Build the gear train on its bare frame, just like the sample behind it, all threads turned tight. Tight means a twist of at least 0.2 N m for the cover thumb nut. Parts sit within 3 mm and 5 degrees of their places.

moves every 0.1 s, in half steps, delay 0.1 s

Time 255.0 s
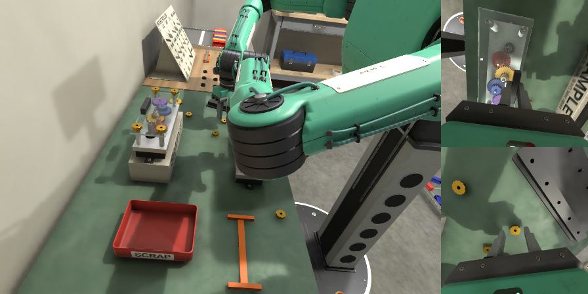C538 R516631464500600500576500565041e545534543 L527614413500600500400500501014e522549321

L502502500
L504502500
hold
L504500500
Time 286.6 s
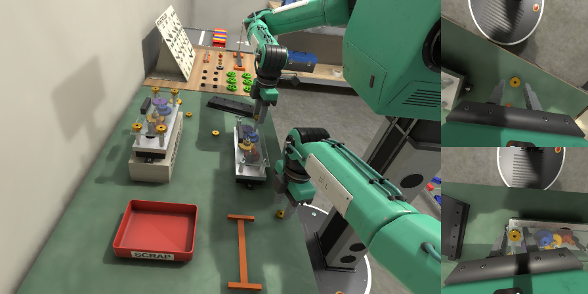C538 R544616440500600500533501406036e544559532 L553631354501600500528500404042e570555266

R502496500500396498500
R502496502500396498500
R502498502500396500500
R502500502500396500500
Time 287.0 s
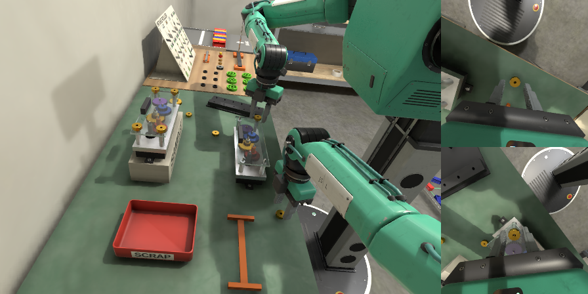C538 R544615440500600500590500455036e540552532 L553631354501600500528500404042e570555266

R502500500500394500500e480462493
R500498500500394500500
R502498500500396500500
R502498502500394500500
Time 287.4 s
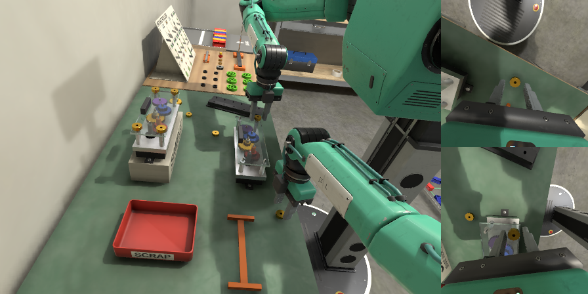C538 R544616440500600500595500531036e537544530 L553631354501600500528500404042e570555266

R502498502500396500500
R502498500500396500500e484460488
R502498500500396500500
R502498500500394500500
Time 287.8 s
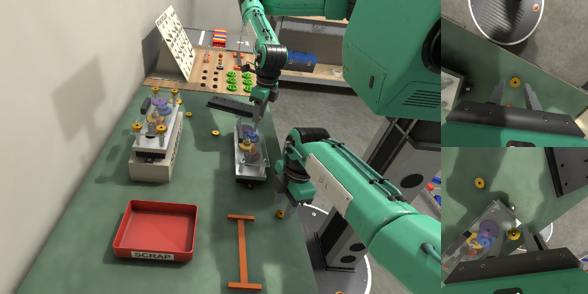C538 R544615440500600500547500588036e534537528 L553631354501600500528500404042e570555266

R502498500500394500500
R502498500500396500500
R502498502500396500500
R502498502500396500500
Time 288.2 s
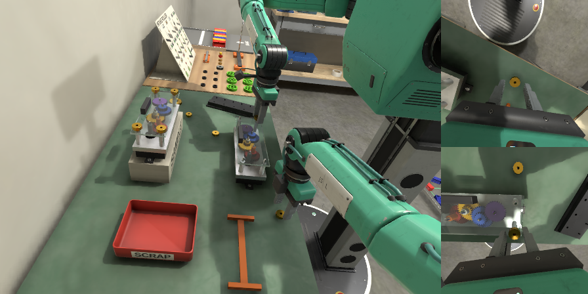C538 R544615439500600500471500596036e531530526 L553631354501600500528500404042e570555266

R500498502500396500500
R502498500500406500500e487462482
R504500500500426500500
R504498500500452500500
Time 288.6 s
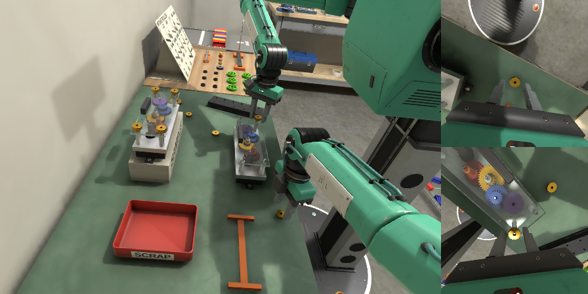C538 R544615439499600500414499551036e529523523 L553631354501600500528500404042e570555266

hold
hold
R502500502
R502500502500500500485
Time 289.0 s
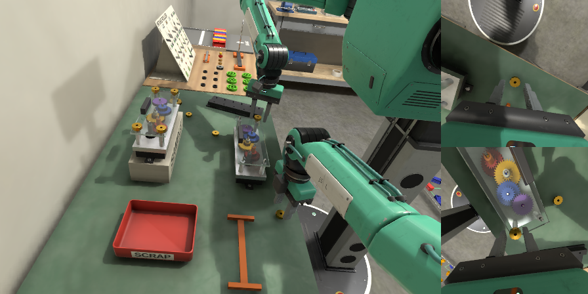C538 R544615439499600500405499532036e528520521 L553631354501600500528500404042e570555266

hold
hold
hold
R504500500500508498500
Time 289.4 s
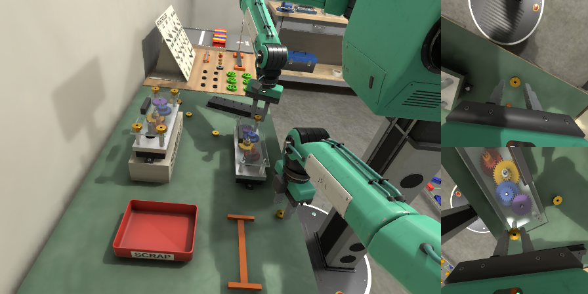C538 R544615439499600500405499531025e528520521 L553631354501600500528500404042e570555266

R504500500500524498494
R504500500500550500500
R506500500500578500500
R504500500500598500500
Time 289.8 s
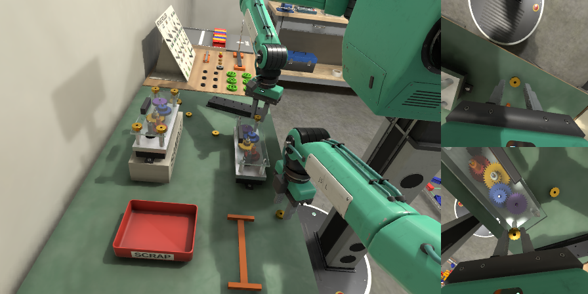C538 R544615439500600501416499555025e528522522 L553631354501600500528500404042e570555266

R504500500500606502500
R504500500500606502500
R504500500498606500500
R504500500498606500500
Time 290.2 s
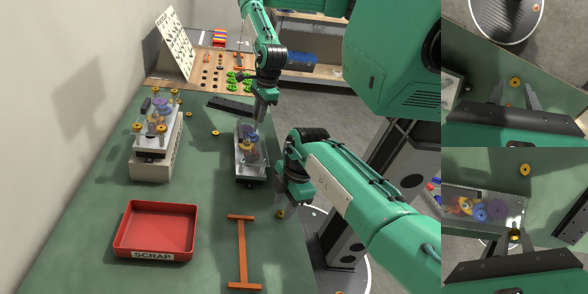C538 R544615439500600501477499597025e531530525 L553631354501600500528500404042e570555266

R502500500500606500500
R502500500500606500500e512530510
R502500500500606500500
R502500502500606502500
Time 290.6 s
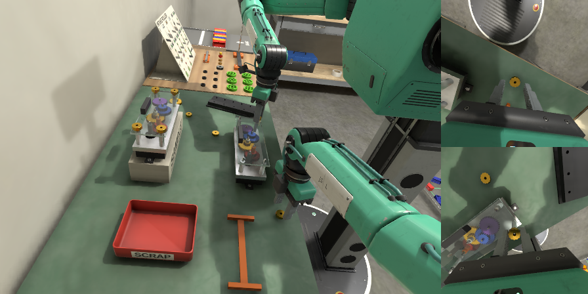C538 R544615439500600501552499586025e534537528 L553631354501600500528500404042e570555266

R502500502500606502500
R502500502500606500500
R502500502498606500500e516532510
R504500502498604500500e514530508
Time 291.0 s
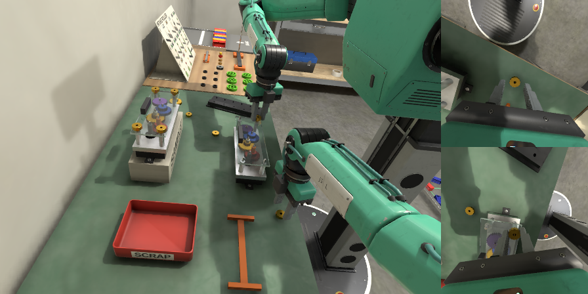C538 R544615439500600501597500524025e537545530 L553631354501600500528500404042e570555266

R504500502500604500500e516532506
R504500502500606500500e518534503
R504500502500606500500e518534503
R504500502500604500500e518536503
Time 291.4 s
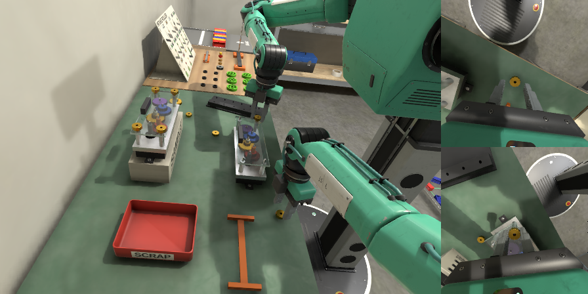C538 R544615439500600500586500450025e540551531 L553631354501600500528500404042e570555266

R504500502500604500500e518536503
R504500504500604500500e520534501
R504500504500604500500e520534501
R504500504500606500500e520534501
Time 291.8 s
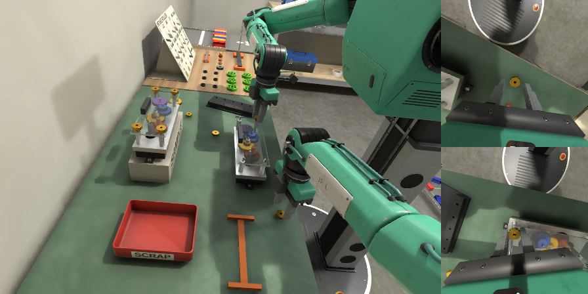C538 R544616439500600500527500404025e544559532 L553631354501600500528500404042e570555266

R504500504500606500500e520536499
R504498502500604502500e522536497
R504498502500604502500e522536495
R504498502500606500500e524536495
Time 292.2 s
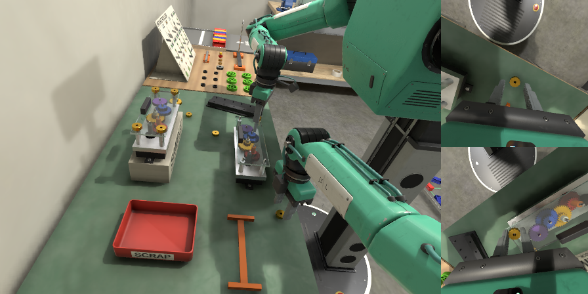C538 R544616439500600501452500412025e548566532 L553631354501600500528500404042e570555266

R504498502498606500500e524538495
R504498500498594500500e522534493
R504498500500572500500e518526493
R504498500500546500500e512516496
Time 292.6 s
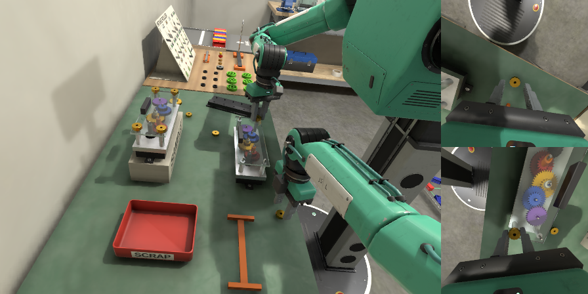C538 R544616439500600500406500466025e553574531 L553631354501600500528500404042e570555266

R504498500500522500500
hold
hold
R504498500500498500515
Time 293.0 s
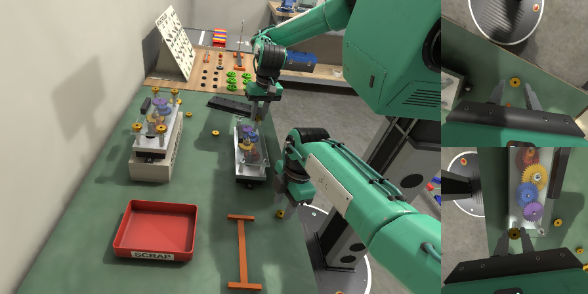C538 R544616439500600500402500481025e555576530 L553631354501600500528500404042e570555266

R504498500500498500511
hold
R502498502
R502498502500496500500
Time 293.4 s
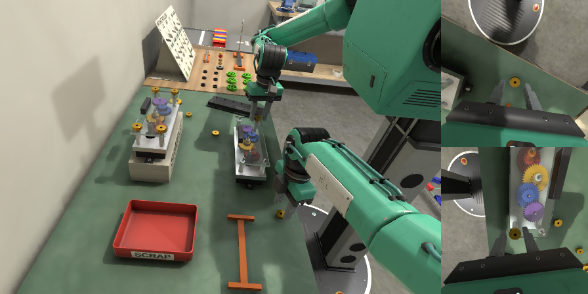C538 R544615439500600500402500480036e555576530 L553631354501600500528500404042e570555266

R502498502500484500500
R502498502500466500500
R500498500500436500500
R500498500500410500500e476464507
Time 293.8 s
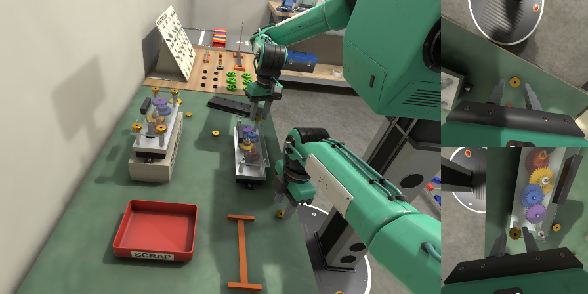C538 R544615440500600501407500463036e554575530 L553631354501600500528500404042e570555266

R502498500500398500500e474458509
R502498502500396500500e476460507
R502498502500396500500e478464505
R502498500500394498500e478464503
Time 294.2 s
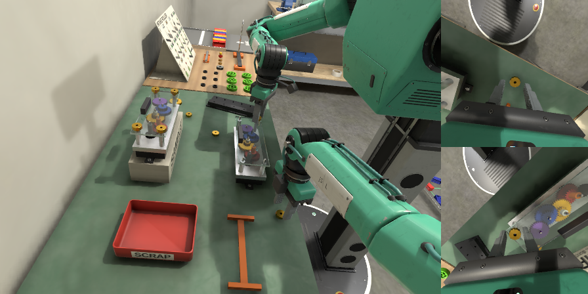C538 R544615440500600501457501410036e549567531 L553631354501600500528500404042e570555266

R502498500500394498500e480464501
R504500500500396500500e480466501
R504500500500396500500e480466501
R502498500500396498500
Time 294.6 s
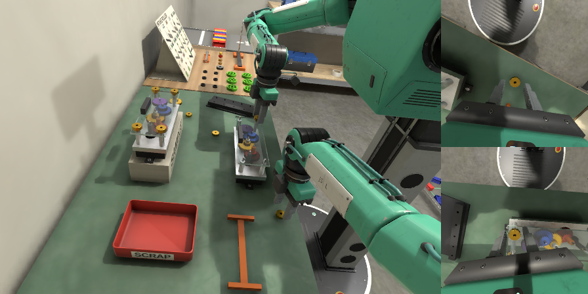C538 R544616439499600501533501406036e545560532 L553631354501600500528500404042e570555266

R502498500500394498500
R502498502500394500500
R500498502500396500500
R500498502500396500500e482462495
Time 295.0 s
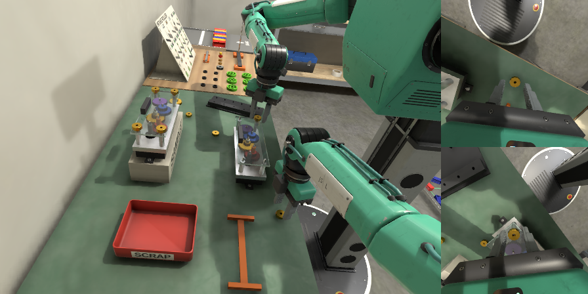C538 R544615439500600500585500447036e541553532 L553631354501600500528500404042e570555266

R502498502500396500500e480460495
R502498502500396500500e482462495
R502498502500396500500e486466492
R502498500500394500500e486466492
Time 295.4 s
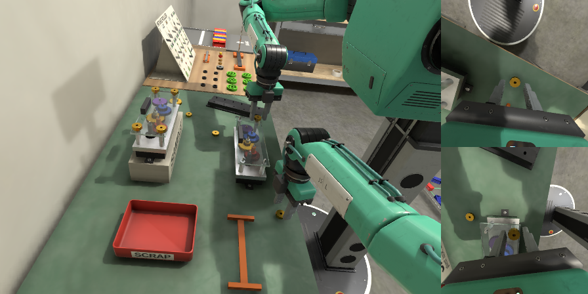C538 R544615440500600500595500530036e537545531 L553631354501600500528500404042e570556266

R502498500500394500500e486466490
R502498502500396500500e488466490
R500498502500396500500
R502500502500396500500
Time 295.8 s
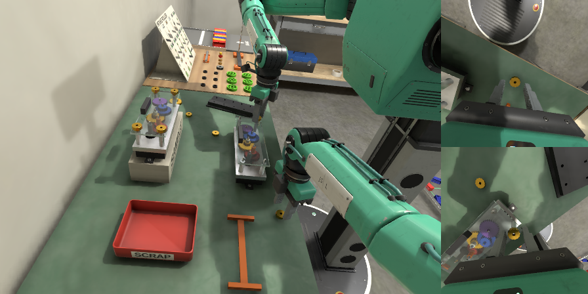C538 R544615440500600500547500588036e534538529 L553631354501600500528500404042e570555266

R502500502500394500500
R504498500500394500500
R502496500500394500500
R502498502502396500500
